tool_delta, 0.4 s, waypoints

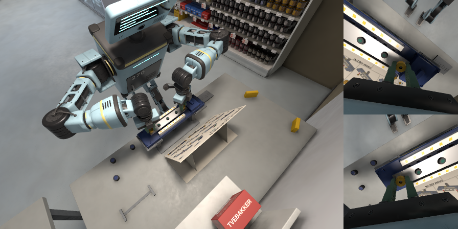R -155 694 383, 0 100 0, 90 0 43, 24. L 14 696 524, 1 100 -1, 48 0 88, 24. Base. Camera 887, -6 83 56, 100 7 0

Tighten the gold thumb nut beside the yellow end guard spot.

R500500501501500603476 L502500501500501604476 B500500500
